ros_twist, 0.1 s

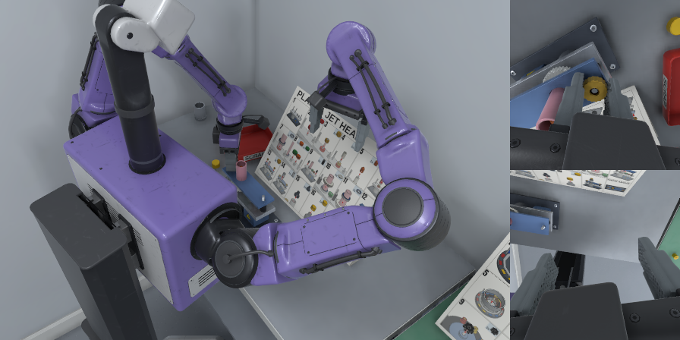R 400 -181 383, 0 0 -100, 19 -98 0, 94. L 360 115 132, 0 0 -100, 75 66 0, 26. Base. Camera -257 -594 1014, 51 51 -70, 71 -71 0

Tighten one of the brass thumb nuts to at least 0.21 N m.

right_twist: {linear: {x: 0.000, y: 0.000, z: 0.000}, angular: {x: 0.00, y: 0.00, z: 0.00}}
right_gripper: {position: 0.094}
left_twist: {linear: {x: 0.000, y: 0.000, z: 0.000}, angular: {x: 0.01, y: 0.00, z: -1.95}}
left_gripper: {position: 0.000}
cmd_vel: {linear: {x: 0.000, y: 0.000}, angular: {z: 0.00}}
